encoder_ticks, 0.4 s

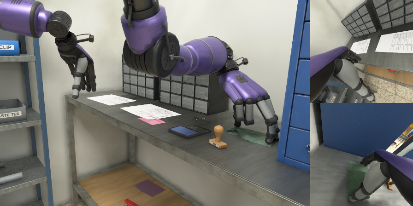R joints 27 5 31 69 -46 -105 120, 585 -792 909, 7 -16 -98, -90 -44 1, 161, tips 26 -12 217, 41 175 220, 11 176 220, -17 70 115, -37 68 104. L joints 63 13 -92 87 25 -75 85, 764 -25 1007, 0 0 -100, -100 0 0, 168, tips 26 19 216, 37 -182 218, 7 -183 219, -22 -184 213, -49 -181 180. Torso joints 796. Camera -349 -502 1207, 97 11 -22, 11 -99 1
2352,2110,2400,2831,1520,849,3412,161,26,-12,217,41,175,220,11,176,220,-17,70,115,-37,68,104,2760,2199,999,3040,2336,1200,3017,168,26,19,216,37,-182,218,7,-183,219,-22,-184,213,-49,-181,180,796

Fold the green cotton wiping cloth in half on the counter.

2348,2109,2398,2857,1522,839,3391,161,26,-12,217,41,175,220,11,175,220,-17,70,114,-37,68,104,2760,2200,999,3042,2335,1200,3018,168,26,19,216,37,-182,218,7,-183,219,-22,-184,213,-49,-181,180,796
